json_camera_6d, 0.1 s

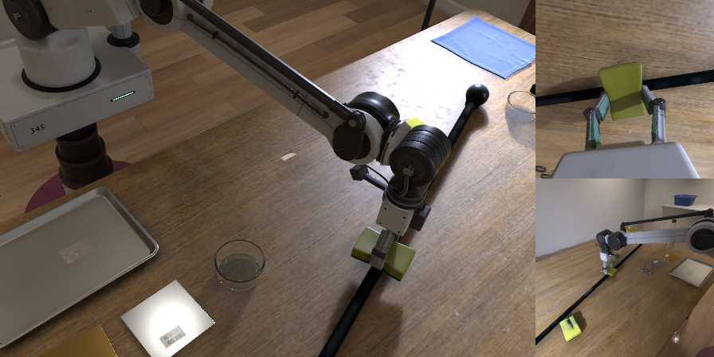R 222 137 965, -6 70 71, 54 -58 61, 55. Base. Camera 829, 6 -70 -72
{"arm": {"position": [0.222, 0.137, 0.965], "rotation": [-0.840, -0.422, 0.341, 0.539, -0.580, 0.611], "gripper": 0.055}, "base": [0.000, 0.000, 0.000]}

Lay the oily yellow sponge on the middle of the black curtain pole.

{"arm": {"position": [0.221, 0.138, 0.966], "rotation": [-0.840, -0.422, 0.340, 0.539, -0.580, 0.611], "gripper": 0.055}, "base": [0.000, 0.000, 0.000]}
